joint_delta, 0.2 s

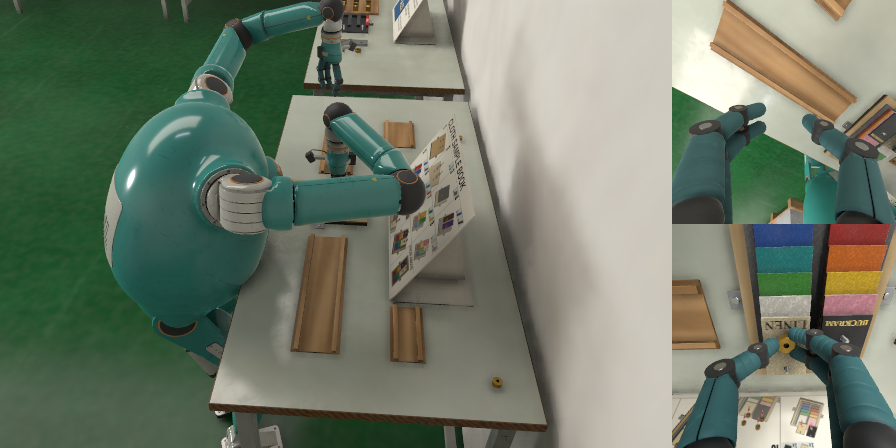R joints 101 33 -67 116 88 -96 35, 349 23 911, 1 0 -100, 36 93 0, 9, tips 0 -13 144, 12 12 146, -12 13 146. L joints 80 89 -35 102 -79 109 -46, 450 380 1042, -1 0 -100, 13 -99 0, 40, tips 0 29 145, 12 -28 146, -12 -28 146. Torso joints 431. Base. Camera -58 -1113 1813, 26 72 -64, 94 -33 1

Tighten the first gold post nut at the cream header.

R496495505498497493751491t500508497i500493498m500493497 L500500500500500500500499t500500500i500500500m500500500 B500500500
